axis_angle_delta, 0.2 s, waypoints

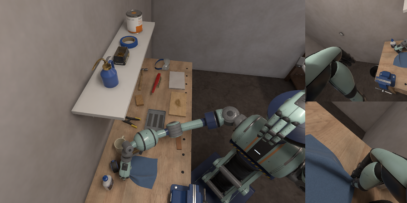R 717 -387 24, 4 -6 -100, 70 71 -2, 0, tips 15 40 124, 22 50 126, 5 49 126, -12 47 122. L 314 -33 693, 0 0 -100, -100 0 0, 96, tips 15 12 123, 21 -106 124, 4 -106 125, -13 -107 122. Camera 784 -28 1144, -38 -52 -76, -81 59 0

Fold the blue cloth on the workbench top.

right position: -1.4 -1.4 2.3; rotation: -0.46 0.89 0.03 3.5; thumb: 0.5 3.7 -2.1; index: -0.5 -2.4 -1.3; middle: 0.0 -1.3 -0.7; ring: 0.0 0.1 0.0
left position: -0.1 0.1 0.0; rotation: -0.54 -0.84 -0.07 0.1
